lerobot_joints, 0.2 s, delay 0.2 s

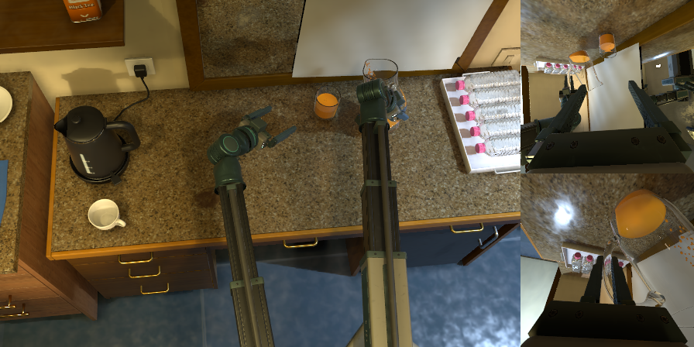R joints 53 154 142 -35 -76 71, 407 -852 175, -29 -53 -80, 88 -48 0, 14. L joints -41 188 212 57 -58 -71, 644 -564 254, -6 -88 -47, 100 -7 0, 80. Torso joints 637. Camera 215 97 1586, 25 -34 -91, -77 -63 3
{"right_j1.pos": 52.5, "right_j2.pos": 153.8, "right_j3.pos": 142.4, "right_j4.pos": -34.8, "right_j5.pos": -75.6, "right_j6.pos": 70.7, "right_grip.pos": 18, "left_j1.pos": -40.6, "left_j2.pos": 188.3, "left_j3.pos": 211.6, "left_j4.pos": 57.0, "left_j5.pos": -58.1, "left_j6.pos": -70.9, "left_grip.pos": 100, "t1.pos": 637.4}

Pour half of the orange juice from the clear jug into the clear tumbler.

{"right_j1.pos": 54.6, "right_j2.pos": 155.7, "right_j3.pos": 144.4, "right_j4.pos": -32.1, "right_j5.pos": -67.3, "right_j6.pos": 81.9, "right_grip.pos": 0, "left_j1.pos": -40.6, "left_j2.pos": 188.0, "left_j3.pos": 211.3, "left_j4.pos": 57.0, "left_j5.pos": -58.1, "left_j6.pos": -71.0, "left_grip.pos": 100, "t1.pos": 637.8}
